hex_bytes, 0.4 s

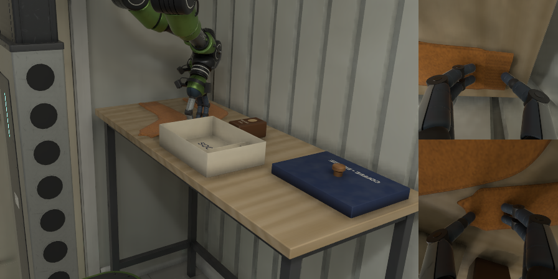R -27 479 1511, 0 100 1, 43 -1 90, 45, tips 0 -32 145, 12 31 146, -12 31 146. L -35 478 1811, 0 100 0, -49 0 87, 44, tips 0 32 145, 12 -30 147, -12 -30 147. Base. Camera 497, 1 34 94, 100 -3 0

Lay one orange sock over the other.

7F782D805800800800B4B8008357FF8007CD7FB8007CE7FB7FD7C97FC800800800B948007BC7FF8008417FB8008417FC800800800
